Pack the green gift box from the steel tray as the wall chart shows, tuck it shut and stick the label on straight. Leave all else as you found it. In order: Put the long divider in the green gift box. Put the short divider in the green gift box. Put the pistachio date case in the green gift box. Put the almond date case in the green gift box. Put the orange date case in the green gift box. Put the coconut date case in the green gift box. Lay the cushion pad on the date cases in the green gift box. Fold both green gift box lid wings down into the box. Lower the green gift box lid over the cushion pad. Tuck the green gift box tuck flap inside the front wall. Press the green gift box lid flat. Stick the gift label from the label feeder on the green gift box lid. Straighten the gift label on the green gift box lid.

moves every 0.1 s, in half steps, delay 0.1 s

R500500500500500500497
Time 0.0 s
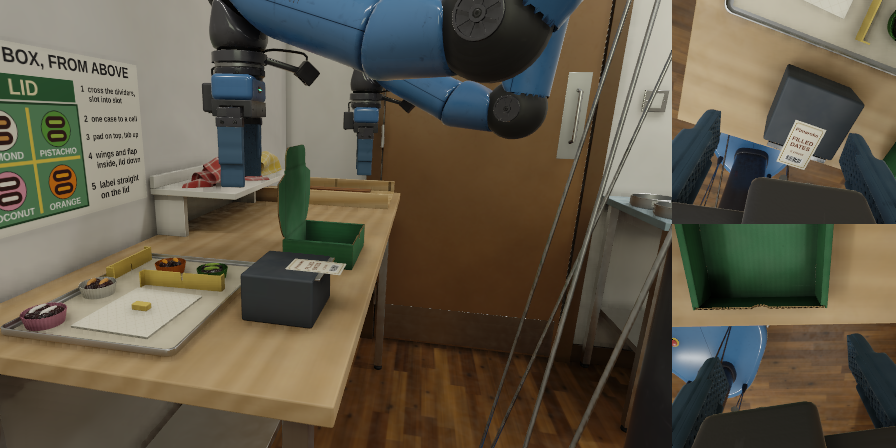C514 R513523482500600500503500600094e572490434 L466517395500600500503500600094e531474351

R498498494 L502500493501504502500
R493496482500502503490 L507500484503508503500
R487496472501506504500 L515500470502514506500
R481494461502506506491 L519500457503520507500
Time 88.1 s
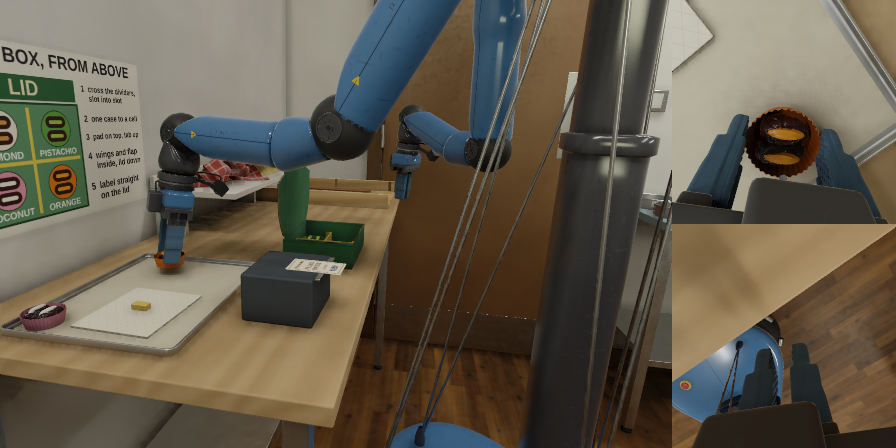C514 R548552562493600505559500581015e582510487 L420561442485599491450500586054e500498413

L512460493500504500500
L526460479500512500500
L541460462500520500500
L555468453500528500500
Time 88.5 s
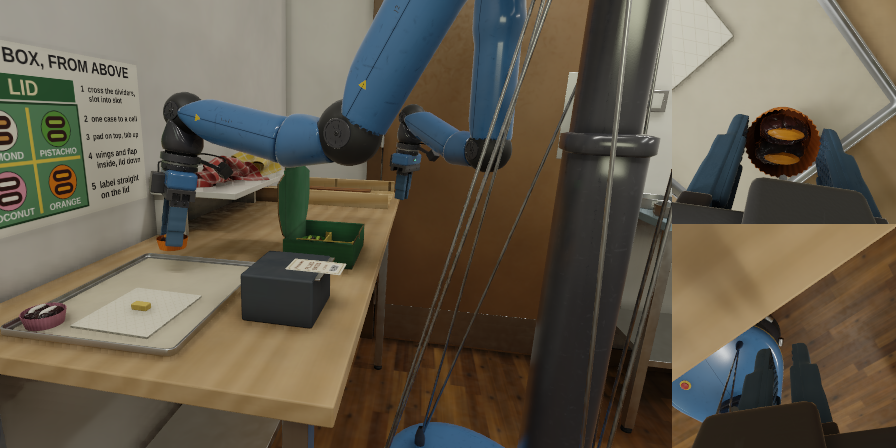C514 R548552563493600505559500581015e582510487 L423552440485599492453500589054e504501410

L562474450500530500500
L566480452499530498500
L569484455499530498500
L573488459499530498500
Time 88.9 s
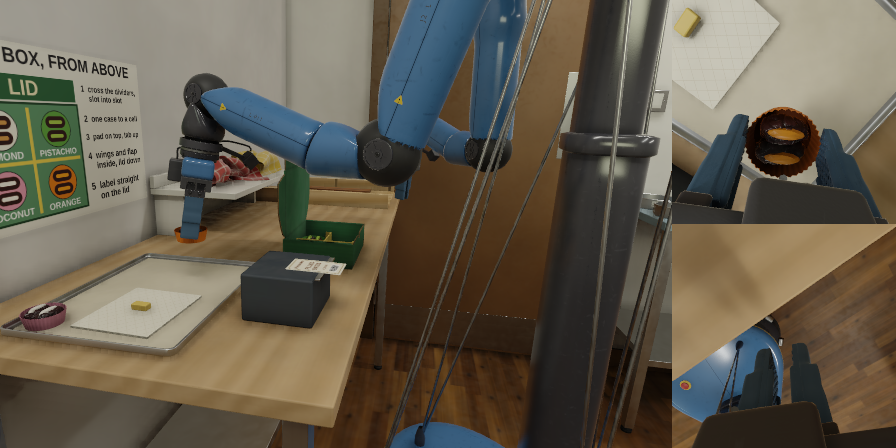C514 R548552562493600505559500581015e582510487 L436545430483598496474500597054e518507403

L574490464499530498500
L573494472500528500500
L575496481500524500500
L574498497499522498500
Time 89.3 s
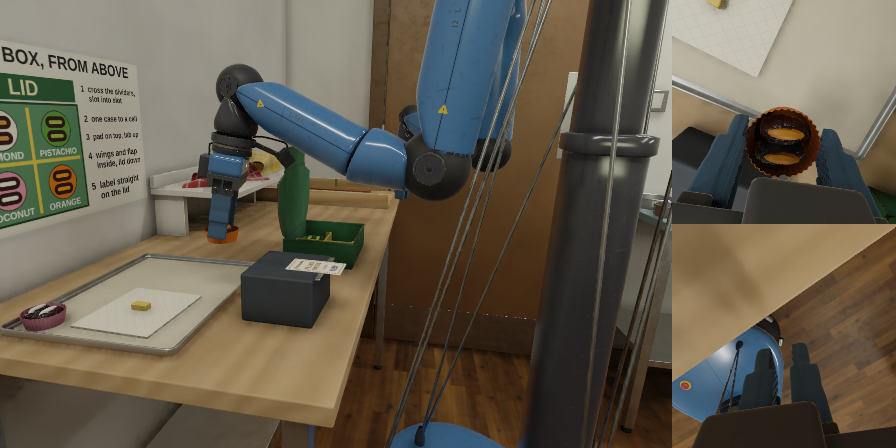C514 R548552562493600505559500581015e582510487 L452543422483598500496500600054e534510396

L575500514499520498500
L574502531500518500500
L574504543500518500500
L567504551502512499500
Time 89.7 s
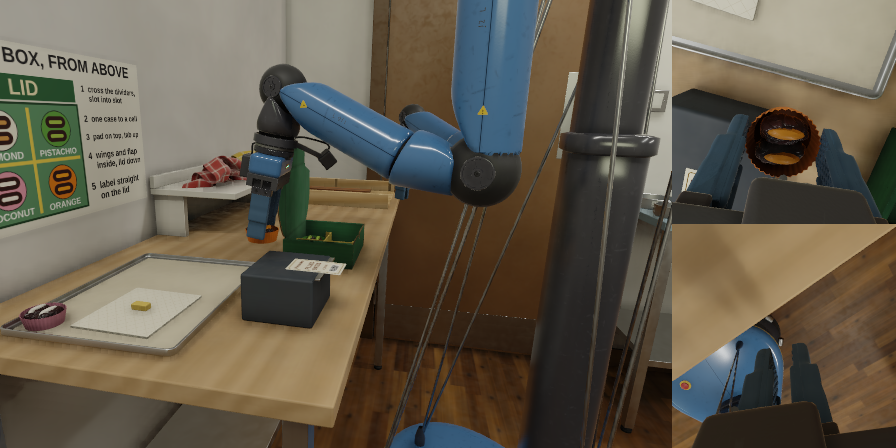C514 R548552562493600505559500581015e582510487 L469543424483598502512500599054e547510390

L560504555502506499500
L550506562
L542508569502502499500
L538512572504500499500
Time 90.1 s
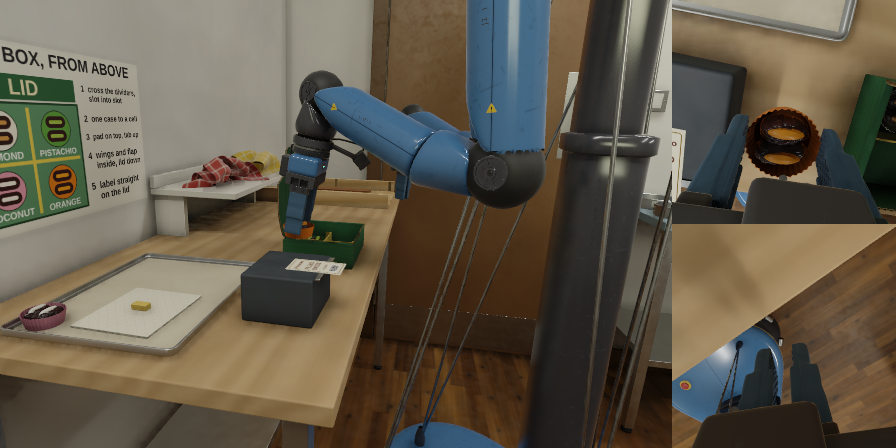C514 R548552562493600505559500581015e582510487 L482544437483598503518500598054e550509385

L533514576506500498500
L532514577506500498500
L530512579507500497500
L530512579509500498500
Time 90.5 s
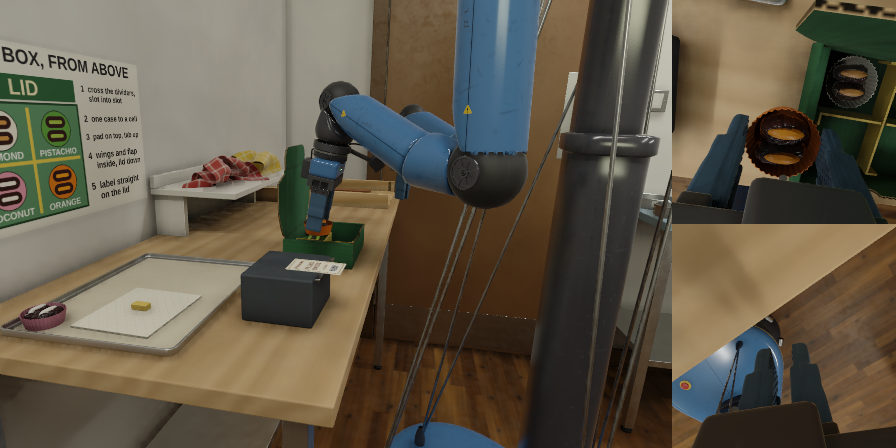C514 R548552562493600505559500581015e582510487 L490547453483598506519498598054e545510387

L527510578509498498500
L526510574509498498500
L524510571509500498500
L520510563509500498500
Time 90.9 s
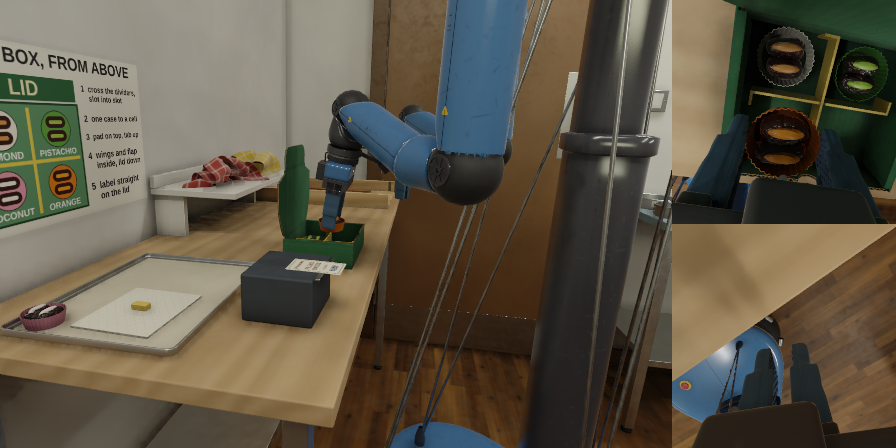C514 R548552562493600505559500581015e582510487 L497549470484598511518492598054e541510394

L516510554507500497500
L512512547506500498500
L510512541504500499500
L508510529504500499500
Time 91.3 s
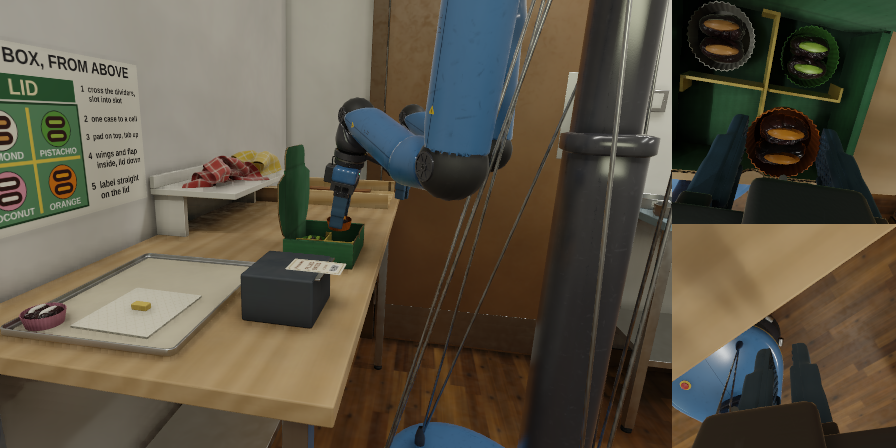C514 R548552562493600505559500581015e582510487 L500552482486598516518487597054e538510400

L506508523
L504504512
hold
hold
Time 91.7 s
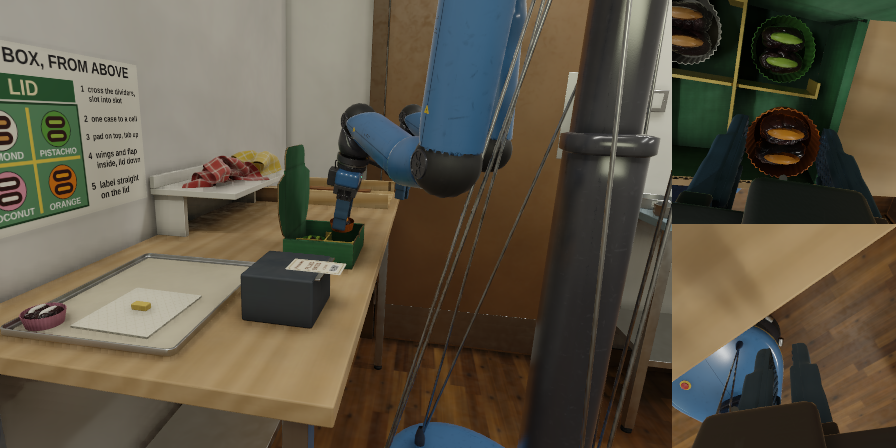C514 R548552562493600505559500581015e582510487 L502554487486597518518485597054e537510403

hold
L498500501
L498504501
L500508500
L502510499
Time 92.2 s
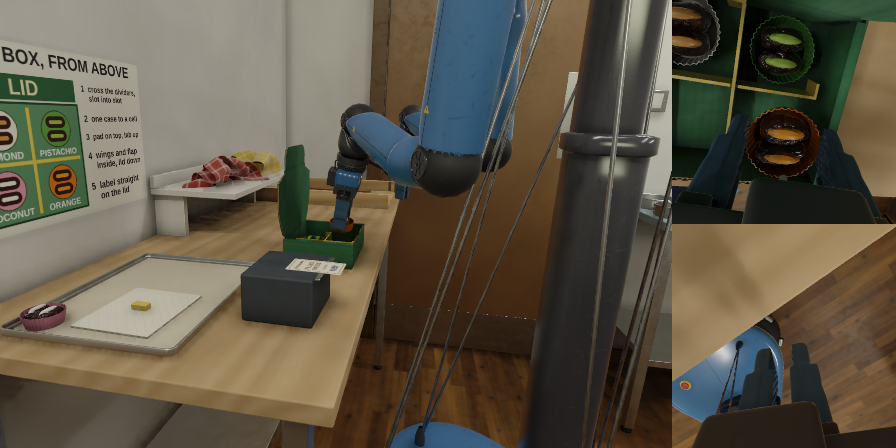C514 R548552562493600505559500581015e582510487 L502554488486597518518485597054e537510403

L500510500
L499510498
L499508498
L500508500
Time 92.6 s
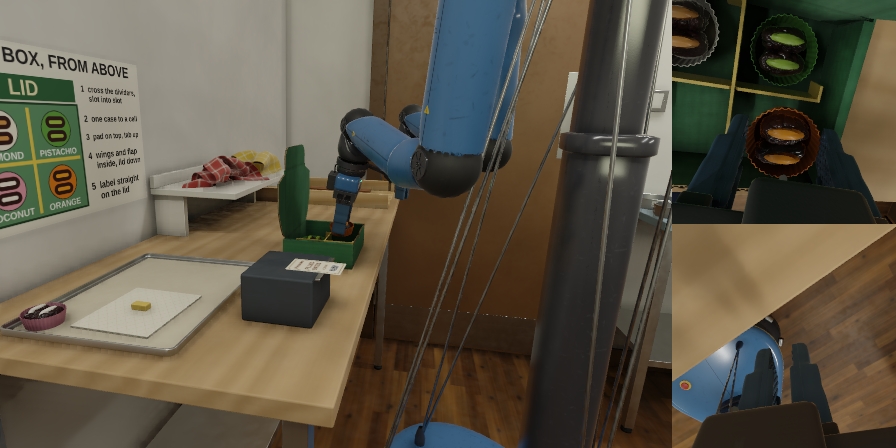C514 R548552562493600505559500581015e582510487 L502557488486597518518485597054e537510403

L500508500
L500508500
L500508500
L500508500
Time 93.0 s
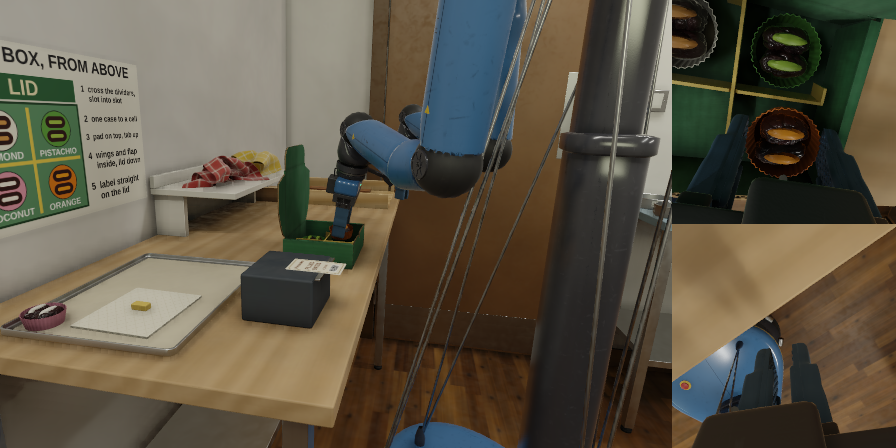C514 R548552562493600505559500581015e582510487 L501559488486597518518485597054e537510403

L502506499
L502506499
L500506500
L500508500
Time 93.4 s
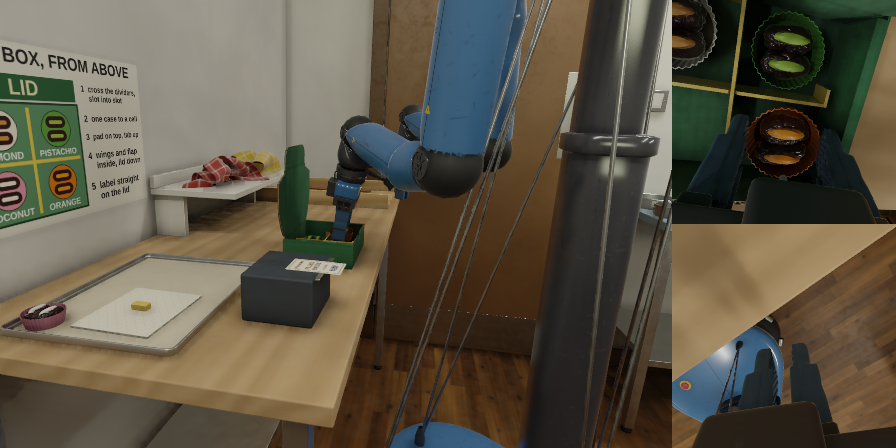C514 R548552562493600505559500581015e582510487 L502560488486597518518485597054e537510402

L500508500
L500508500
L500508500
L500508500
